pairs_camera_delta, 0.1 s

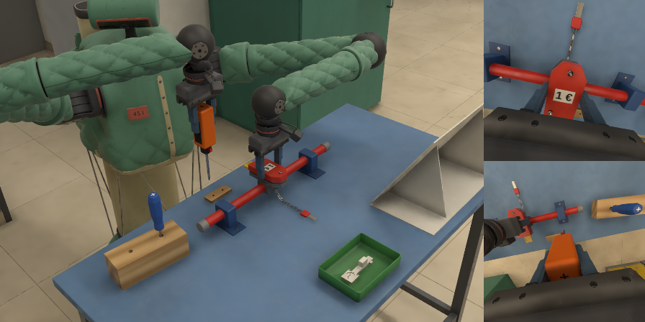R -95 -92 1351, 5 83 56, -71 42 -56, 42. L 76 22 1519, 5 83 56, -71 42 -56, 57. Base. Camera 959, -5 -83 -56

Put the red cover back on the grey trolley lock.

R: position x=+0 y=-1 z=+0 grip=-10 | L: position x=+3 y=+0 z=-1 grip=-10 | base forward=+0 left=+0 turn_left=+0.0
